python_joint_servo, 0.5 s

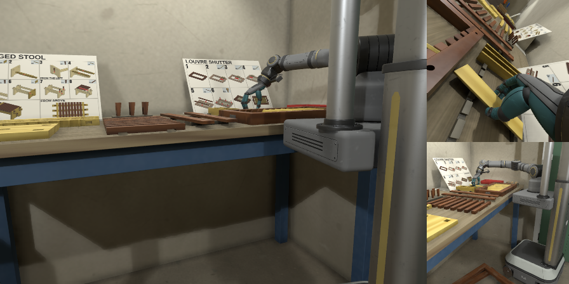R joints 25 81 84 57 -47 69 -61, 584 164 828, 0 0 -100, 6 100 0, 28, tips 13 20 105, 18 60 105, 3 60 105. Torso joints 456. Base. Camera -605 500 893, 98 -13 -17, -14 -99 -2
arm.servo_j([0.437, 1.421, 1.461, 0.998, -0.825, 1.210, -1.070])
arm.gripper.move(0.028)
arm.move_thumb(0.013, 0.020, 0.105)
arm.move_index(0.018, 0.060, 0.105)
arm.move_middle(0.003, 0.060, 0.105)
torso.move(0.456)
base.move(0.000, 0.000, 0.000)

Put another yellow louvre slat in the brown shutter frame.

arm.servo_j([0.418, 1.362, 1.481, 0.954, -0.792, 1.269, -1.055])
arm.gripper.move(0.013)
arm.move_thumb(0.014, 0.029, 0.103)
arm.move_index(0.017, 0.053, 0.104)
arm.move_middle(0.003, 0.057, 0.104)
